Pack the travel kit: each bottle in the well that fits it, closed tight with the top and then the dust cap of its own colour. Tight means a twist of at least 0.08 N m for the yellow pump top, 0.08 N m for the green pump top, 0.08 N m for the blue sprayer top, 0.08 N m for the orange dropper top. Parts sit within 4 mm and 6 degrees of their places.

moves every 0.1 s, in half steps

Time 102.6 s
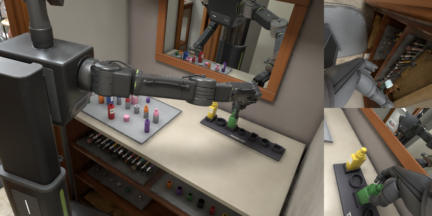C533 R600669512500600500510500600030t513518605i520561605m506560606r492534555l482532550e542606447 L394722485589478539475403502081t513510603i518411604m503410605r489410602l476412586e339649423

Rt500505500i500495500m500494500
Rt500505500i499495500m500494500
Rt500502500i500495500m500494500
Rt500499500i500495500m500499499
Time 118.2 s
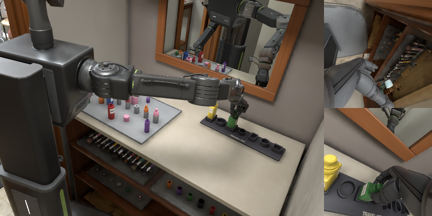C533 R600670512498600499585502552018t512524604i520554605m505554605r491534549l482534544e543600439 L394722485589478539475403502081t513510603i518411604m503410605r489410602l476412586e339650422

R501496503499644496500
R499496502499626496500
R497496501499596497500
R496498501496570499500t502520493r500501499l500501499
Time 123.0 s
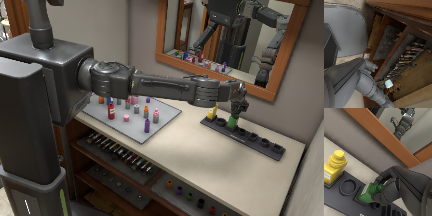C533 R600670512500600500571500571018t510524604i520552605m505555605r492534551l482533546e543601438 L394722485589478539475403502081t513510603i518411604m503410605r489410602l476412586e339649422

R498498499500546500500t505519494r500500498l500500498
R498498499500546500500t505513497i499496499m499493498r500500498e500492515 Le500502500
R500498500501546498500t506513497l500501499
R500498500501546498500t507515496i499495499m499491497r499501499l500501499
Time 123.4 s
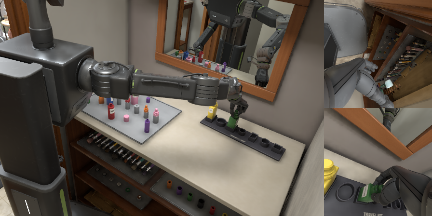C533 R600670512500600500586500551017t510524604i520552605m505556605r492534548l482533544e543600440 L394722485589478539475403502081t513510603i518411604m503410605r489410602l476412586e339650422

R499500497499544497500t506517495i499493498m500490496
R499500497500536500500t506519493m500489495l500501499
R499498497500528500500r500501499
R498498499500520500500
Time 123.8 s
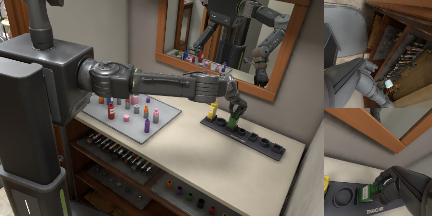C533 R600670512500600500595500531017t510525604i520551605m506556605r491535548l482535543e543600442 L394722485589478539475403503081t513510603i518411604m503410605r489410602l476412586e339650422

R498498499500498500500t507518494r500501499
hold
hold
hold
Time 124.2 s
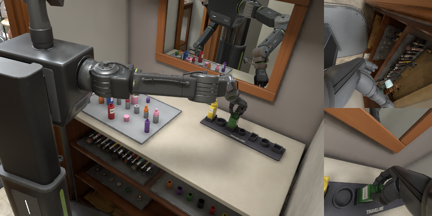C533 R600670512500600500595500532017t511525604i520551605m506556605r492536547l482535543e543600442 L394722485589478539475403502081t513510603i518411604m503410605r489410602l476412586e339650422

hold
R498498499500492500500t506514496i499495498m499491497
R498496499500480500500t502505499i500498499m500497499
R498496499500450500500t500499500i500501500m500501500
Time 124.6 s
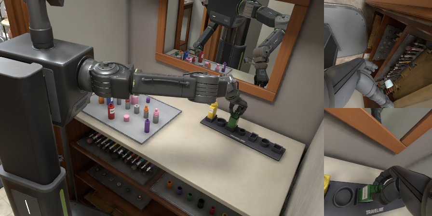C533 R600670512500600500593500536017t511524604i520551605m506556605r492536547l482535543e543600441 L394722485589478539475403503081t513510603i518411604m503410605r489410602l476412586e339650422

R496494499499420502500t500499500i500501500
R498494499500400500500t500499500i500502500m500502500
R501492498500392500500t500498500i500502500m500503500
R503492499503390499500t500494500i500507500m500506500r500499501l500500501
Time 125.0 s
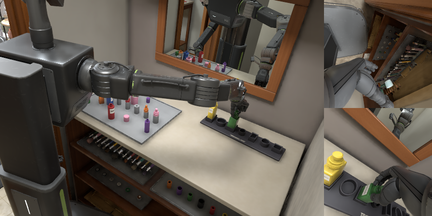C533 R599670512499600499571502570021t511522604i520553605m506558605r492536547l482535543e543601438 L394722485589478539475403502081t513510603i518411604m503410605r489410602l476412586e339650422

R502490501504390499500t500491500i500511500m500508500r500498503l501498502
R499472504507412498500t501493500m500505500r500499505l500499504
R497448503506446500500i500506500l500499503
R493416502504476499500r500500502
